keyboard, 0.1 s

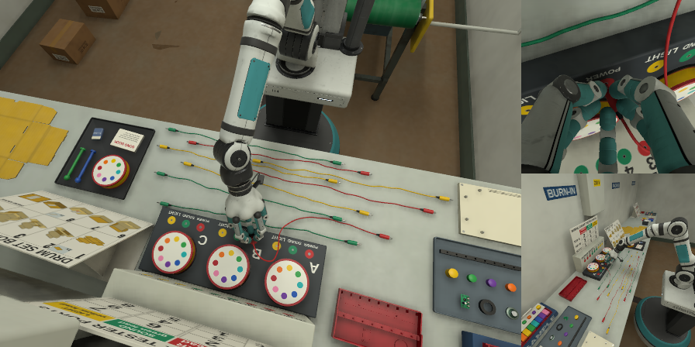R -69 749 138, 11 81 -58, 19 -59 -78, 18, tips 0 -17 147, 15 -5 147, 10 13 147, -10 14 147, -15 -5 147. Base. Camera 819, -5 92 39, 100 6 0

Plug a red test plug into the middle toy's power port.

> f2 x15
